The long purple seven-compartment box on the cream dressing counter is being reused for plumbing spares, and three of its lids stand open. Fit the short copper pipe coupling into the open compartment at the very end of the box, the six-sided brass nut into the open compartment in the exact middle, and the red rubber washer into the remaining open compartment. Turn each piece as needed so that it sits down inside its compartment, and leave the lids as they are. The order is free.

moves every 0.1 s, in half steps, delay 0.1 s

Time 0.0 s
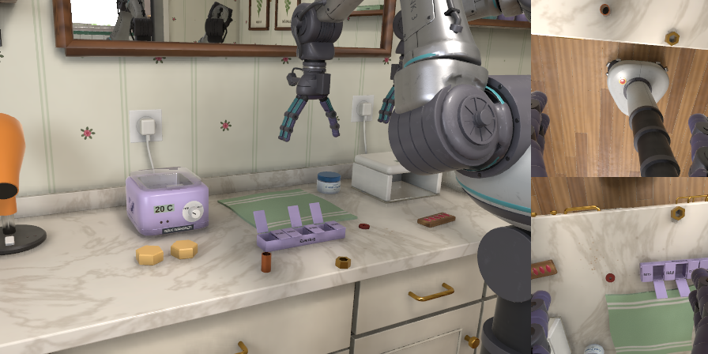C516 R568536493500600500411500454083t500450596i508549597m492549597e611481461 L519538453500600500589500546083t500550596i508451597m492451597e544471409

hold
R500502500 L500502500
R500512500e500512500 L500512500e500514500
R500526500e500528500 L500526500e501528498
R501536498e500538500 L501536498e501538498
R501546498e500542500 L501546498e499542502
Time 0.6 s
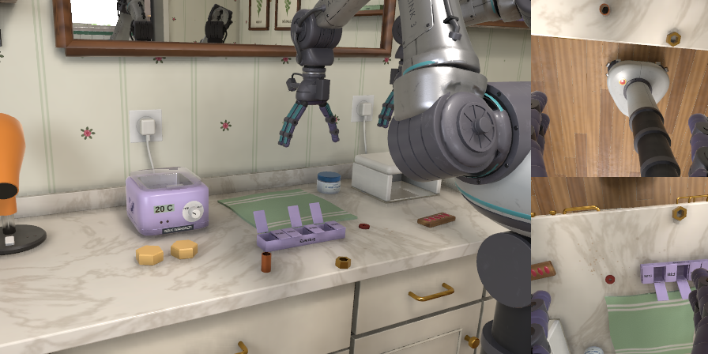C516 R568540493500600500411500454083t500450596i508549597m492549597e611486461 L519543453500600500589500546083t500550596i508451597m492451597e544476410

R500552500e499544502 L500552500e498544504
R500546500e499542502 L500546500e499542502
R500540500e500540500 L500540500e500540500
R501540498e500540500 L501540498e500540500
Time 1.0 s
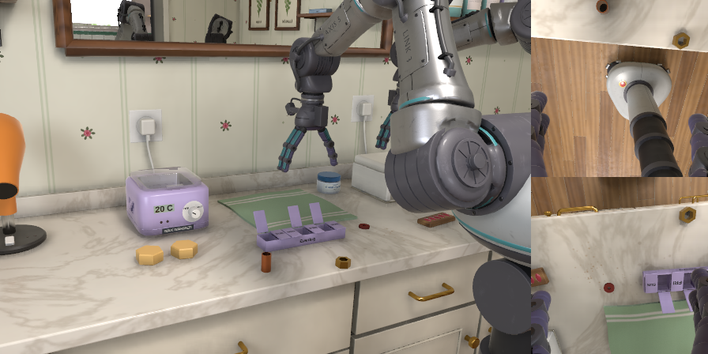C516 R568551493500600500411500454083t500450596i508549597m492549597e611496461 L519553453500600500589500546083t500550596i508451597m492451597e544486410

R500540500e500540500 L500540500e500540500
R500536500e500540500 L500538500e500540500
R500538500e500540500 L500538500e501540498
R500542500e500540500 L500540500e500542500
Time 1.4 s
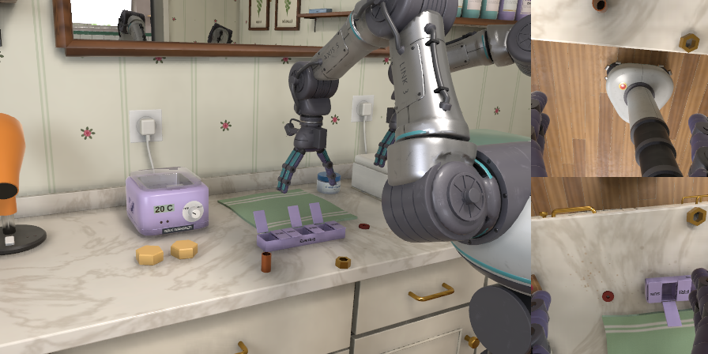C516 R568560493500600500411500454083t500450596i508549597m492549597e611504461 L519562453500600500589500546083t500550596i508451597m492451597e544494410

R500540500e500540500 L500540500e500540500
R501538498e500540500 L500538500e500540500
R501538498e500540500 L501538498e501540498
R500540500e500542500 L501540498e500540500
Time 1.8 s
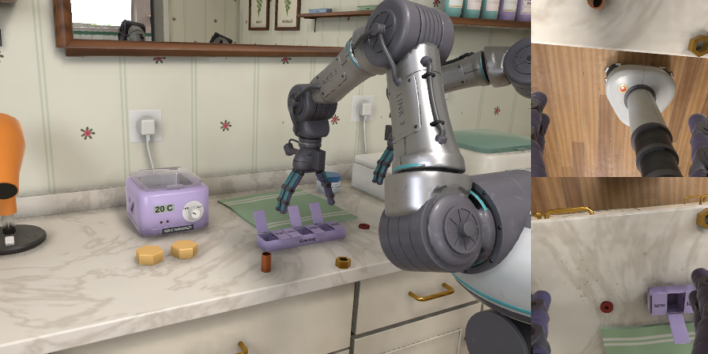C516 R568569493500600500411500454083t500450596i508549597m492549597e611513461 L519571453500600500589500546083t500550596i508451597m492451597e544503410

R500536500e500540500 L500536500e501540498
R500526500e502536496 L500526500e502536496
Re501520498 L500512500e502522496
hold
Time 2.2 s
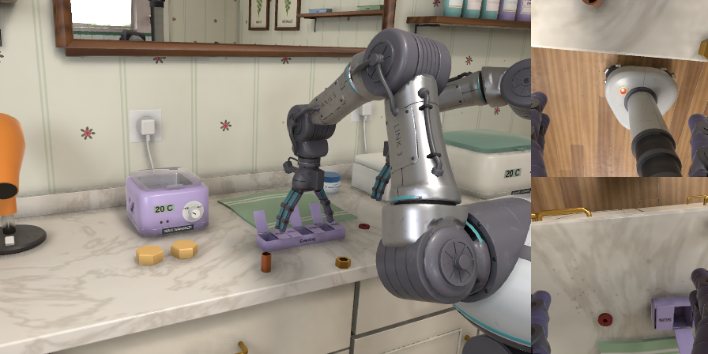C516 R568575493500600500411500454083t500450596i508549597m492549597e611520461 L519577453500600500589500546083t500550596i508451597m492451597e544510410

hold
hold
hold
R489504490t500501500 L497500501506536505500t500499500i500501500m500501500
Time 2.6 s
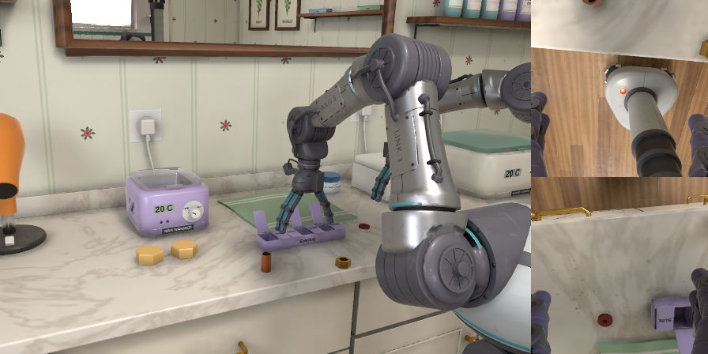C516 R568575493500600500411500454083t500450596i508549597m492549597e611520461 L519578453500600500589500546083t500550596i508451597m492451597e544510410

R476506481500498500500t500504500i500496500m500496500 L492498503513570509500t500496500i500504500m500504500
R467504472500496500500t500507500i500493500m500493500 L489498503514582512500t500493500i500508500m500508500
R465504468t500509500i500490500m500490500 L489498503512584515500t500490500i500510500m500510500
R462506469500498500500t500510500i500490500m500490500 L491498504510584519500t500489500i500510500m500510500
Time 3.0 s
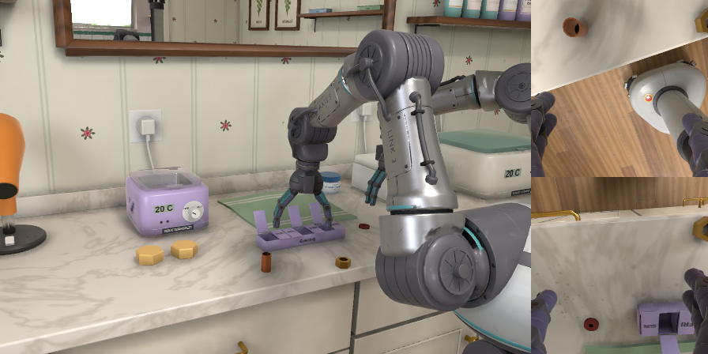C516 R561576488500600500412500452073t500457596i508542597m492542597e607521459 L517577454494599511599507490073t500543596i508459597m492459597e539508404

R460506468500496500500t500509500i500489500m500489500 L492498503510582521500t500491500i500510500m500510500
R459508470500496500500t500507500i500491500m500491500 L489498503509582522500t500493500i500511500m500511500
R461512471500496500500t500506500i500496500m500496500 L489500503507582526500t500495500i500511500m500511500
R461514471i500501500m500501500 L489502503504580527500t500495500i500506500m500506500
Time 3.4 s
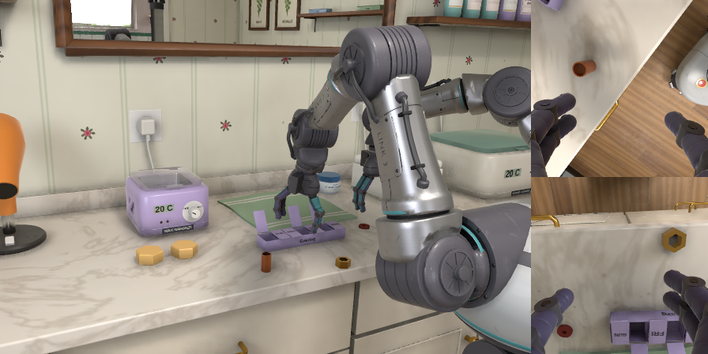C516 R554578482500600500413501450054t500466596i508532597m492532597e602522457 L515577455489597522577523441053t500534596i508470597m492470597e535507400

R463514472500498500500t500499500i500496500m500496500 L489502503505578530500t500494500i500504500m500504500
R463516472500498500500t500496500i500499500m500499500 L489502503503578533500t500493500i500503500m500503500
R465520471499496502500t500500499i500498500m500498500 L489504503501578537500t500501500i500504500m500504500
R470530475 L488506505500576538500t500496499i500509499m500509499
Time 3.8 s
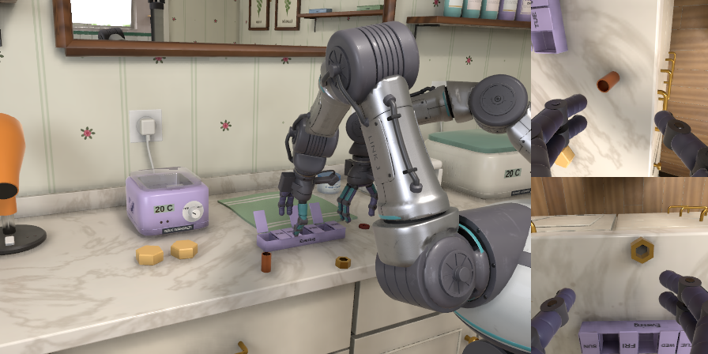C516 R545582476500600500414501449053t500466597i508530597m492530597e595525454 L512578456483593533523537410041t500527596i508475597m492475597e530507396

R478536482500498500500t500508499i500495499m500495499 L488508505499574540500t500498500i500501500m500501500e485504494
R487538491t500501500i500499499m500499499 L489510503497574541500i500501500m500501500e490502497
R495536497t500502501i500498500m500498500 L488512505496572543500t500498500i500497500m500497500e504500505
R498530499t500499500i500502500m500502500 L487514507496570547500
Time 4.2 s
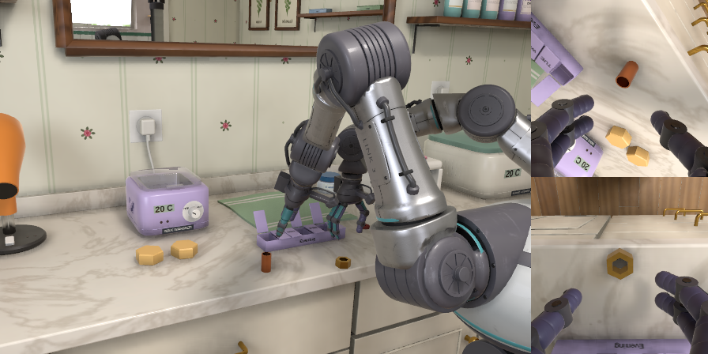C516 R541590472500600500415500447047t500470596i508528597m492528597e590530454 L509580458476586545453531417036t500525596i508478597m492478597e528508396

R501526498 L487522507496568547500
R501522498 L488542510494558542500
R502520501 L491558513494544533500
R501516503 L495552513497532523500e578552592
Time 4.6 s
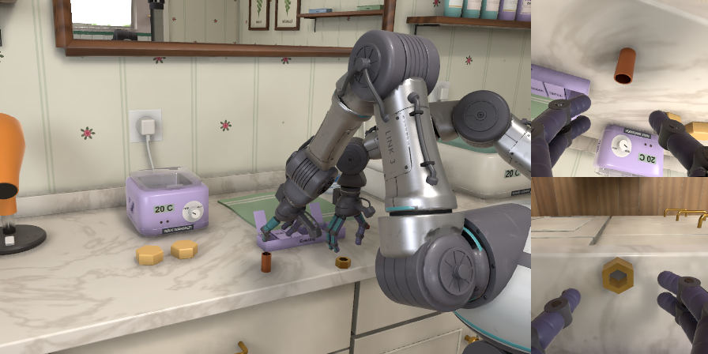C516 R541596472500600500415500447048t500470596i508529597m492529597e589532454 L507589460472580553416507446036t500524596i508477597m492477597e545512412

R500512500 L497536510501520516500e535540554
Re503506508 L498520504502510510500e511522526
R502502501 L499506502e503508508
R502500501
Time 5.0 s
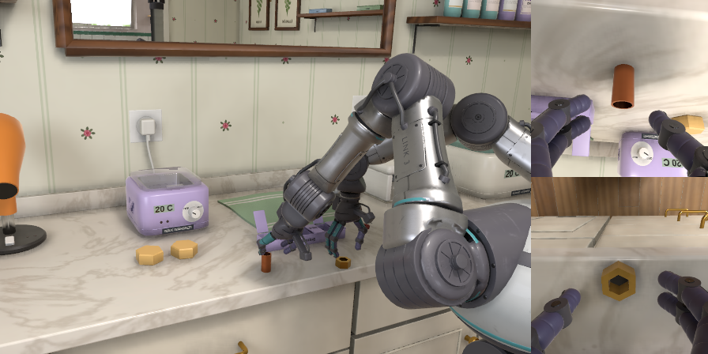C516 R541597472500600500415500447048t500470596i508529597m492529597e589533456 L506594461471577556411500454036t500524596i508477597m492477597e550518419

hold
hold
hold
R497510505500506500500t500504500i500496500m500496500 L494514508
R494522511500510500500t500505500i500495500m500495500 L488528519498498499500e474518520
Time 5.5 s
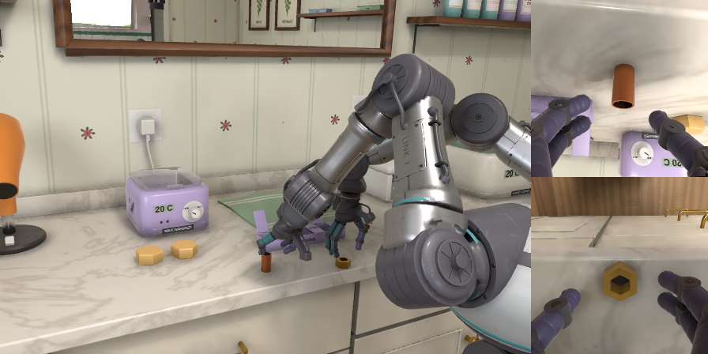C516 R541598473500600500414500449047t500470596i508528597m492528597e589533456 L506595462471577556411500454036t500524596i508477597m492477597e549519421

R497528510500508500500t500505500i500495500m500495500 L488532519e469518520
R500528504t500505500i500495500m500495500e500520513 L491530513e477520518
R500518500t500505500i500495500m500495500 L494522511e484518514
Rt500505500i500495500m500495500 L497514510e486510509
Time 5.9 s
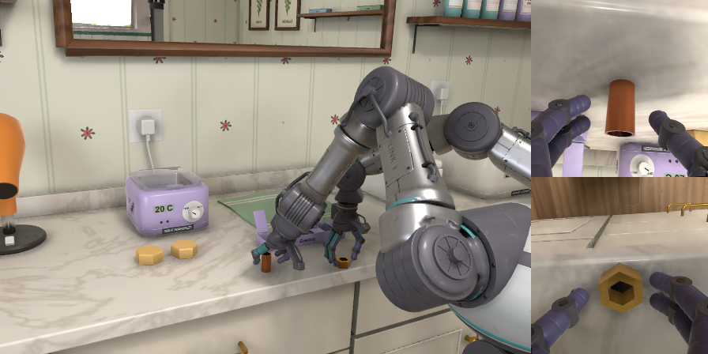C516 R540604474500600500412500452034t500477596i508522597m492522597e588537458 L504601466471578555411500454036t500524596i508477597m492477597e544523424

Rt500505500i500495500m500495500 L497508505
Rt500505500i500495500m500495500 L499502502
Rt500505500i500495500m500495500
Rt500504500i500495500m500495500
